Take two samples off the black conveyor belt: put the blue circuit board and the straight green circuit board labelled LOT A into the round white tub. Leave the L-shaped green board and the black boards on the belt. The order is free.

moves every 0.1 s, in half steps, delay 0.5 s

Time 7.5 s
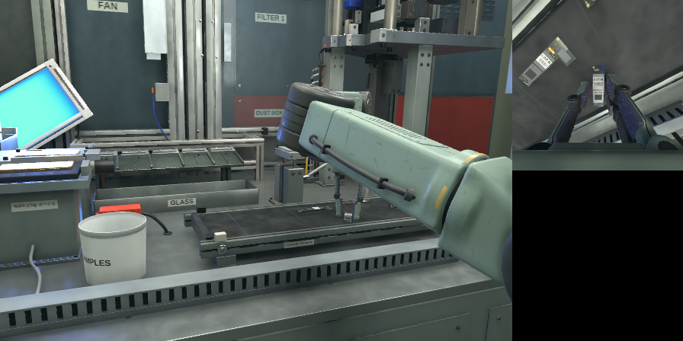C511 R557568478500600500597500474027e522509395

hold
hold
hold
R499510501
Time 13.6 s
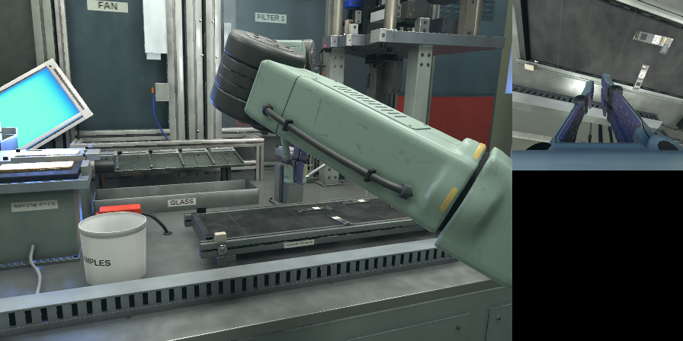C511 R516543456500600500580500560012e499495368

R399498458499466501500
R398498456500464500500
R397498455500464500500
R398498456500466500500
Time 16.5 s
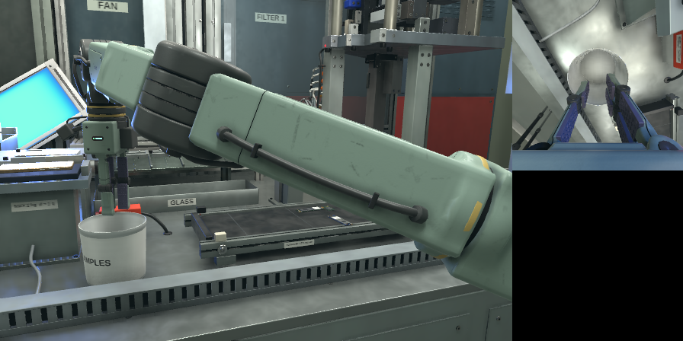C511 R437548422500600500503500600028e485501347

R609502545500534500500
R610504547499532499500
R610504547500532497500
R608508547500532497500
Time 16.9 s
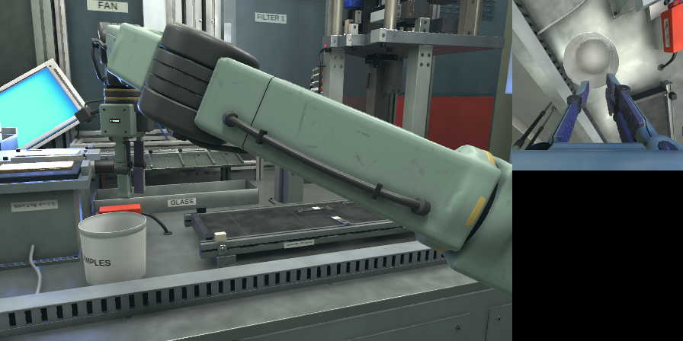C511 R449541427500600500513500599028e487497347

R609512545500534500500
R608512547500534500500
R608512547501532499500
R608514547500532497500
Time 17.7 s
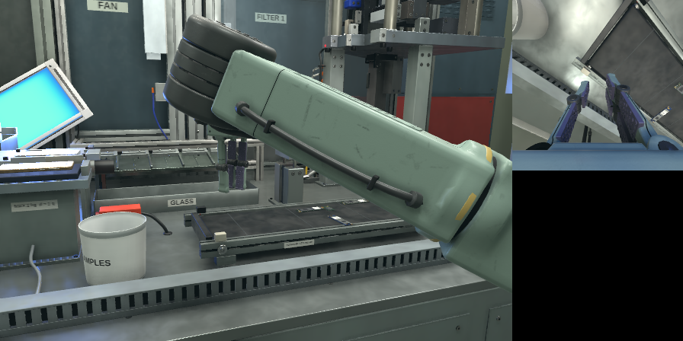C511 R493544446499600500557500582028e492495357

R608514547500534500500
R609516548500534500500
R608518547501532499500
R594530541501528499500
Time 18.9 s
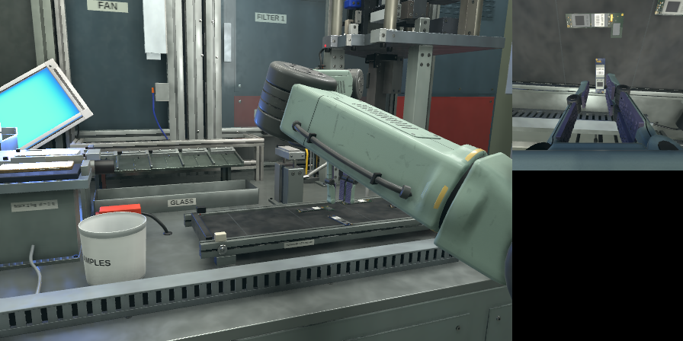C511 R550559471500600499593501538028e514503388

hold
R499516496
R497532494500502500500
R497542494
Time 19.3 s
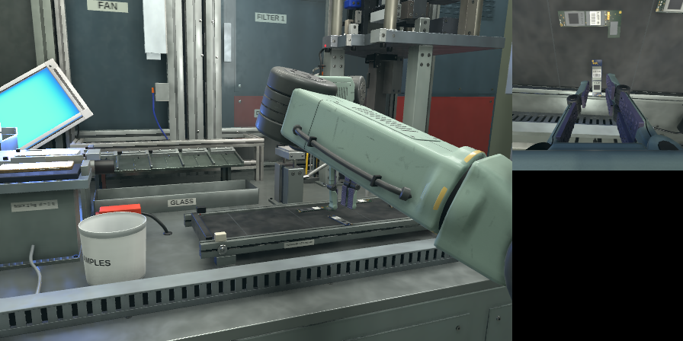C511 R550560471500600500593500538028e514504388

R499536499
R500524500
R499514501
hold
hold
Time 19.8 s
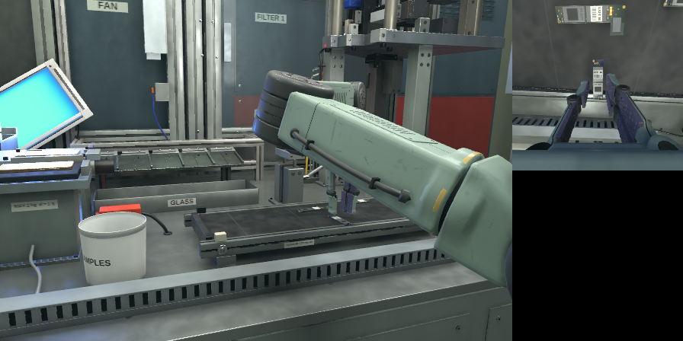C511 R550566470500600500593500537028e513506388

R499506501500500500490
R499506501500500500490
R499506501500500500490
R500506500500500500490
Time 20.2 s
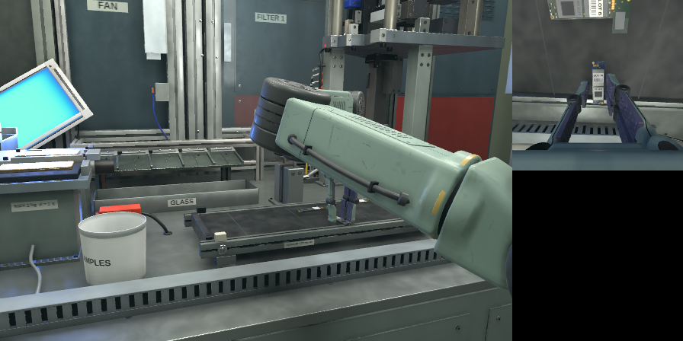C511 R550568470500600500593500537028e512508388

R500506500500500500490
R500506500500500500490
R500506500500500500490
hold
R497494500
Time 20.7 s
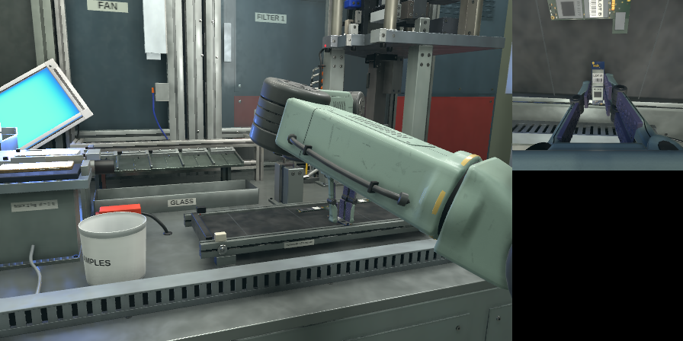C511 R550568470500600500593500537020e512508388

R496472498
R489450497
R482438492
R480452491
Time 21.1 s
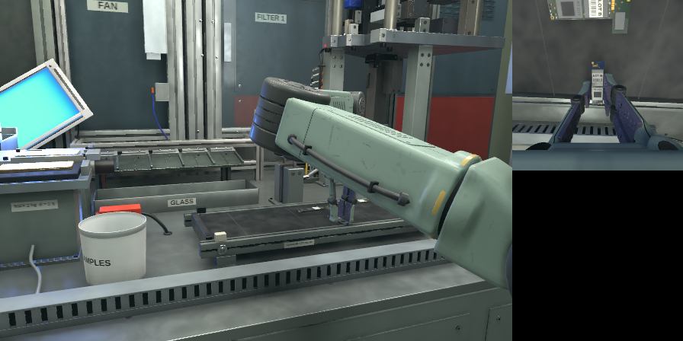C511 R550568470500600500593500537019e512508388

R490476495
hold
hold
R500500500
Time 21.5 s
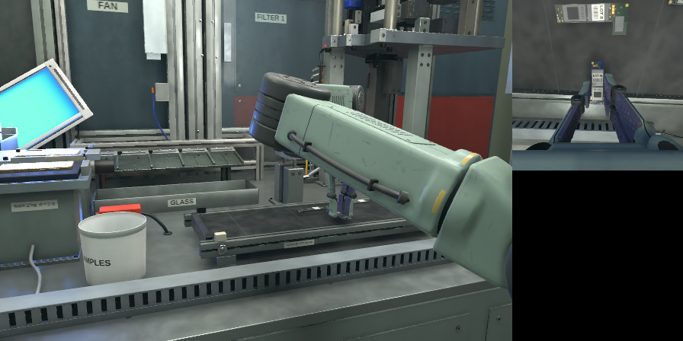C511 R548562469500600500593500537019e512504386

R486492494500494500500
R464476485500486500500
R437462474500478500500
R420454465499474499500
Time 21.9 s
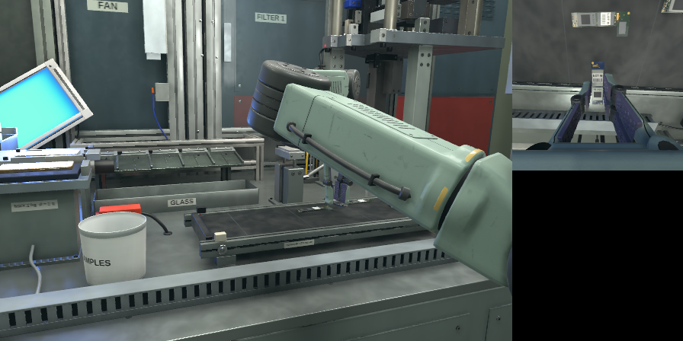C511 R547557469500600500593500537019e512502385

R409456462499470499500
R405458461500468500500
R401468459499468501500
R399476458499468501500
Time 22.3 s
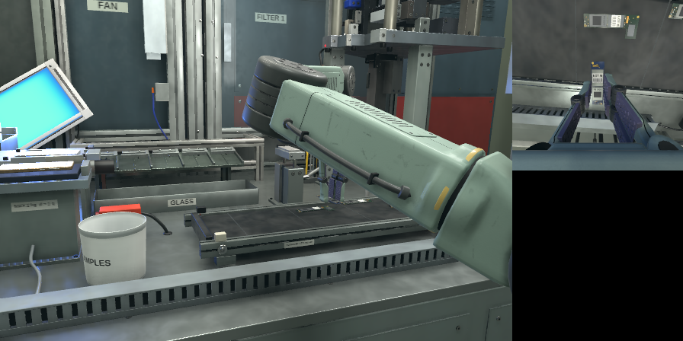C511 R540553466500600500589500545019e508500381

R395486456500468500500
R398492456500468500500
R398496456499468501500
R396496458499468501500
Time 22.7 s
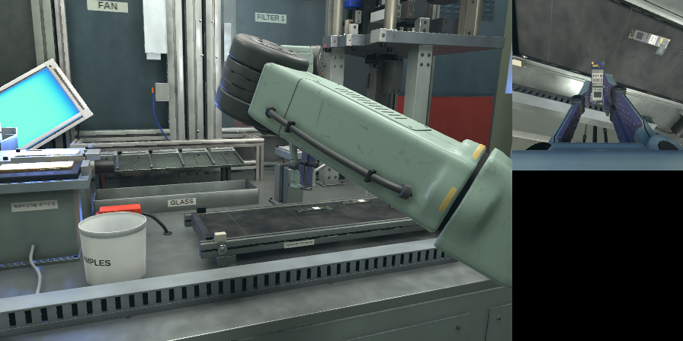C511 R521545458500600500578500563019e501495370

R394498457500468500500
R395498456500468500500
R396498458500468500500
R395496456499468501500
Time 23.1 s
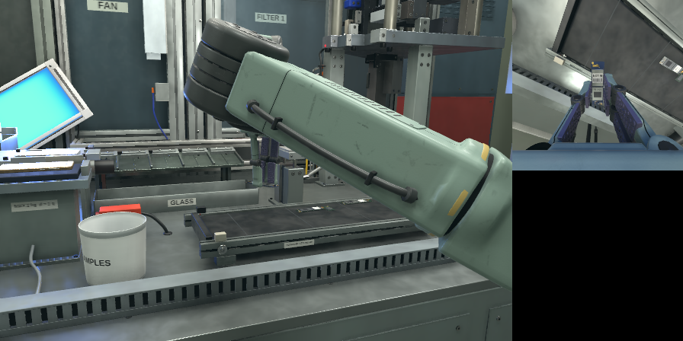C511 R500542449500600500561500579019e494494359

R395496456499468501500
R398498456499468501500
R398498456500468500500
R396498458501470501500
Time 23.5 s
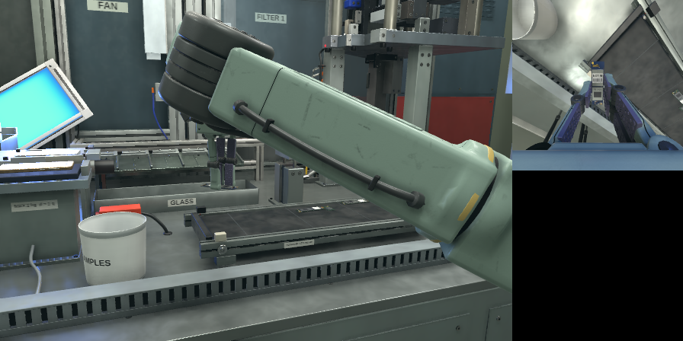C511 R478542440501600500541500591019e490494351

R401506459500472503500
R416518464499480501500
R440530474499488501500
R462540486
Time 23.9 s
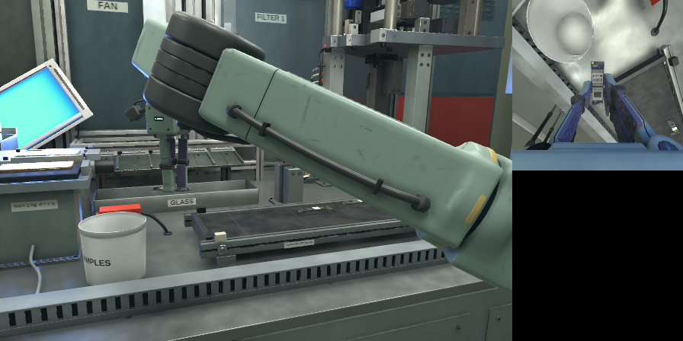C511 R457541431501600500520500598019e488496348

R485532495
R496516498
hold
hold
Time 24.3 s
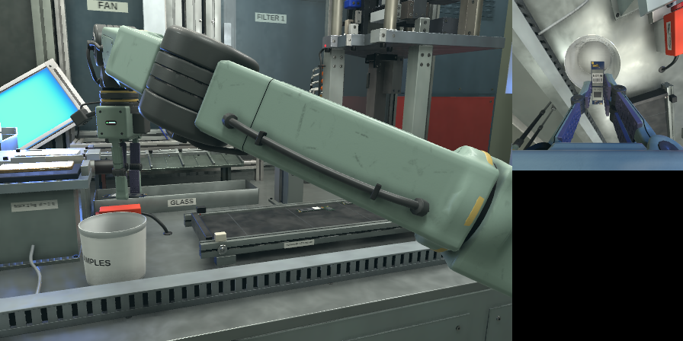C511 R439544423501600500504500600019e487500348

R499526499
R497554497
R499584496
R500594500
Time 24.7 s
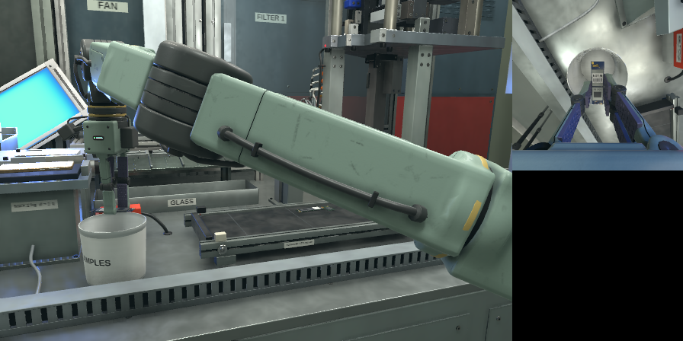C511 R437548422500600500504500600019e486501348

R500596500
R500584500
R501568501
R501548501
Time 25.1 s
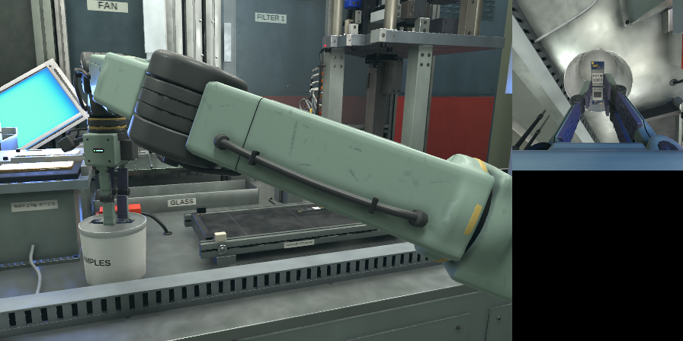C511 R437558422500600499504501600019e484505346

R500524500
hold
hold
R500500500
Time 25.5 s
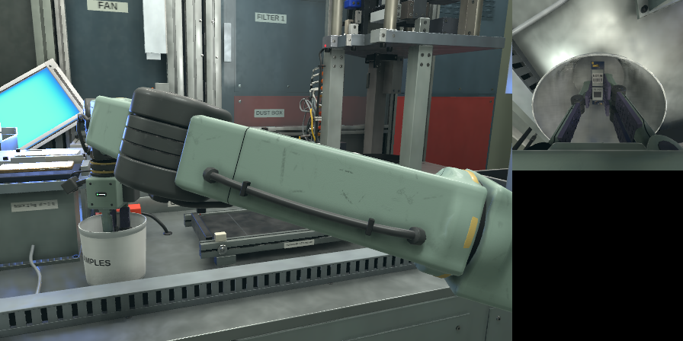C511 R437576422500600499504501600019e481513344

R500500500500500500515
R500500500500500500509
hold
hold
R500496500
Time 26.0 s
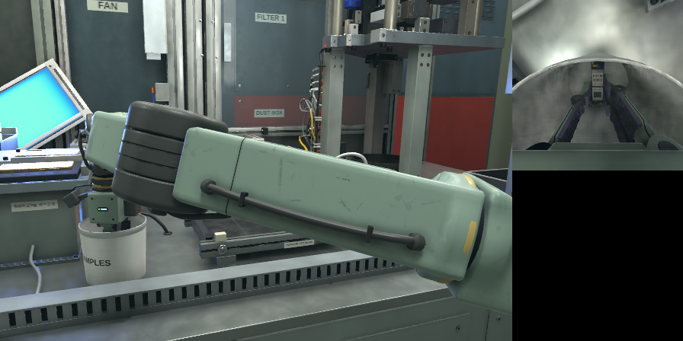C511 R437579422500600500504500600019e481515343

R500470500
R500438500
R500408500
R500396500
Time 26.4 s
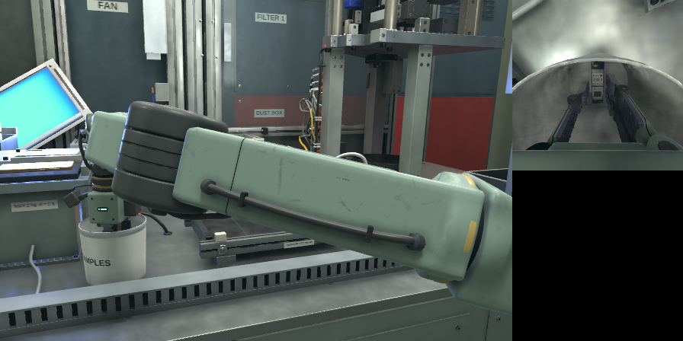C511 R437579422500600500504500600028e481515343

R500386500
R506388503500498500500
R528404518
R554430537503496500500
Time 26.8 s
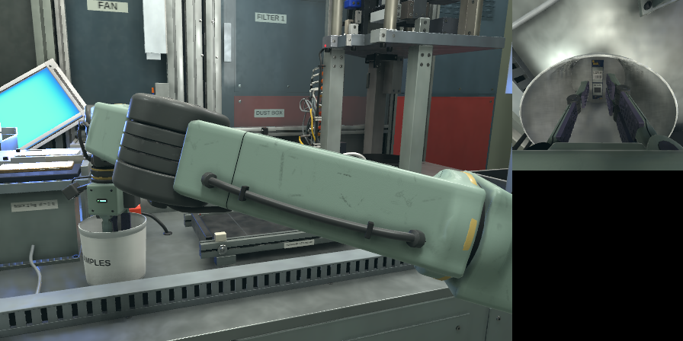C511 R437571422500600500504500600028e482510344

R578464553503494500500
R589486559504492499500
R594500562504492499500
R596502564504492499500
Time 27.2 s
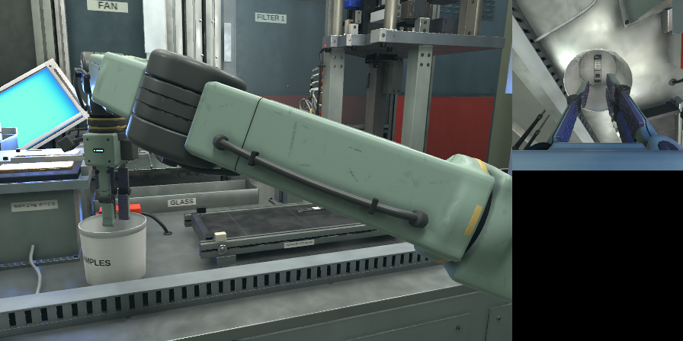C511 R437548422500600500503500600028e486500347

R596504564504492499500
R593506563504492499500
R594508562504492499500
R594508562507492499500
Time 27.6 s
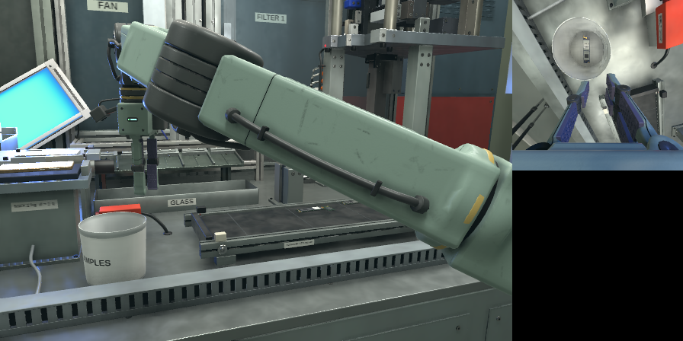C511 R453541433500600503499497600028e489496350

R593508561507492499500e513512540
R594508562506490497500e516520546
R597510565504490499500
R592508562506492500500
